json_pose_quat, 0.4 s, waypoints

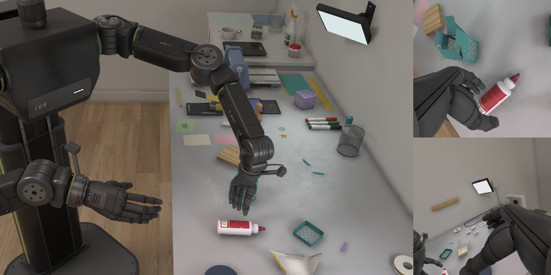R 549 -97 1078, 16 87 -46, 98 -9 16, 81, tips 13 -10 103, 18 89 104, 3 89 105, -11 90 102, -24 88 86. L 607 227 841, 25 -50 -83, 56 -62 55, 52, tips 13 -7 105, 18 -72 105, 3 -71 105, -11 -72 102, -23 -73 92. Camera 1042 -528 1685, -50 65 -57, 76 64 6
{"right": {"position": [0.549, -0.097, 1.078], "rotation": [0.295, -0.605, -0.605, -0.426], "gripper": 0.081, "thumb": [0.013, -0.010, 0.103], "index": [0.018, 0.089, 0.104], "middle": [0.003, 0.089, 0.105], "ring": [-0.011, 0.090, 0.102], "little": [-0.024, 0.088, 0.086]}, "left": {"position": [0.607, 0.227, 0.841], "rotation": [0.292, 0.900, 0.321, 0.037], "gripper": 0.052, "thumb": [0.013, -0.007, 0.105], "index": [0.018, -0.072, 0.105], "middle": [0.003, -0.071, 0.105], "ring": [-0.011, -0.072, 0.102], "little": [-0.023, -0.073, 0.092]}}

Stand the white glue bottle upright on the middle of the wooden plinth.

{"right": {"rotation": [0.295, -0.604, -0.605, -0.426]}, "left": {"position": [0.608, 0.221, 0.816], "rotation": [0.110, 0.928, 0.345, 0.093], "little": [-0.023, -0.074, 0.092]}}
